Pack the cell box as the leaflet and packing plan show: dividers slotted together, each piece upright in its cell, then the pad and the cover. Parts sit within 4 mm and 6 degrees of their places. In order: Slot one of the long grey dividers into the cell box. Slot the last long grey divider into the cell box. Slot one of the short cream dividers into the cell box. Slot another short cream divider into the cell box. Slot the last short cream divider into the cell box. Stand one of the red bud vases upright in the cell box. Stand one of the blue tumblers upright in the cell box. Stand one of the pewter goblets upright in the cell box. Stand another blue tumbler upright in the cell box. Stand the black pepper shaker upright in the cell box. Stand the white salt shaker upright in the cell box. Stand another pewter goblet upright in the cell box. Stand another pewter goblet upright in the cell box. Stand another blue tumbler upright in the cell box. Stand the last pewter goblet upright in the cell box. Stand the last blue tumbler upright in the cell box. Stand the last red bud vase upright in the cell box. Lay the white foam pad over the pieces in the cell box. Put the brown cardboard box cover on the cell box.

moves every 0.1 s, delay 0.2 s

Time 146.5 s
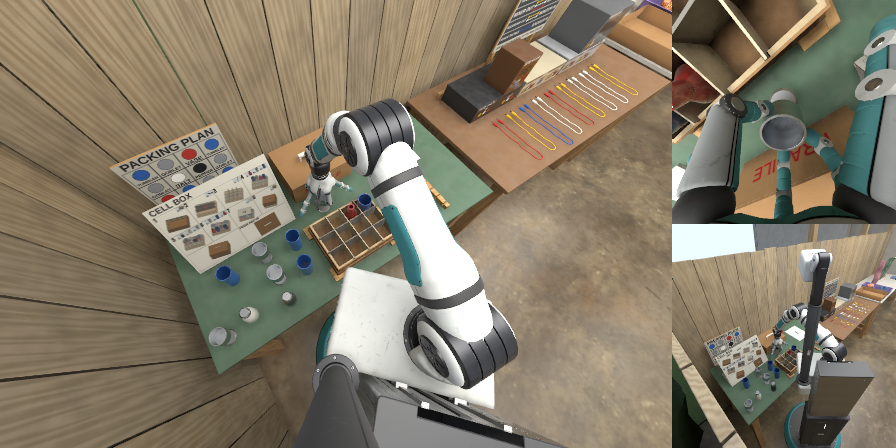C564 R489718385500600500449500586050t500467647i611464630m519526647r480527647l390464632e518577325

Ri494502505l507502505
Ri494502505l506502505
Ri494502504l505502504
Ri494502504l505502503
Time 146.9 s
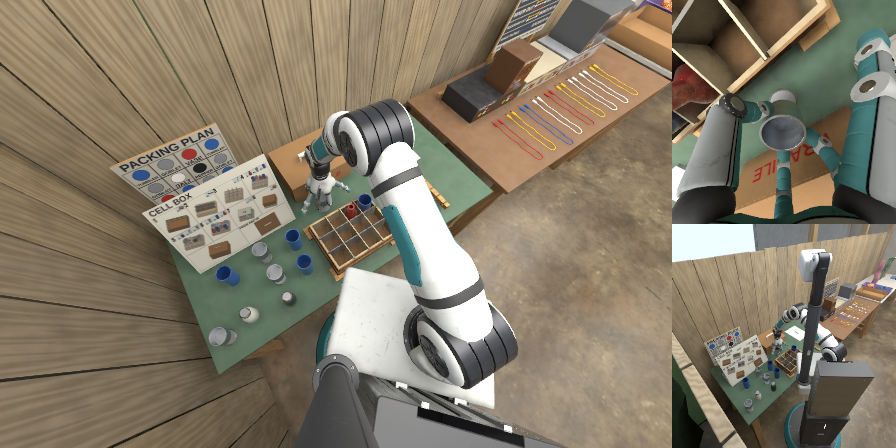C564 R489718385500600500449500586049t500468646i604466636m519526647r480527646l397467638e518577325

Ri493502504m492490496l502500501
R500498499i493502504
R500493499i493502504m492490495l503501502
R500486500i493502503
